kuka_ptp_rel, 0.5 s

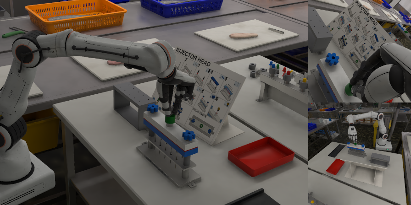R joints 59 16 75 11 97 -112, 478 -406 1079, 6 0 -100, 94 33 6, 0, tips 22 53 175, 34 71 178, 7 74 176, -14 61 79, -31 60 72. Torso joints 384. Base. Camera -518 -1332 1811, 62 63 -46, 72 -69 4

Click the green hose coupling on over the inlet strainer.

PTP_REL {A1 0.02, A2 -0.01, A3 0.99, A4 0.52, A5 -0.96, A6 -0.23}
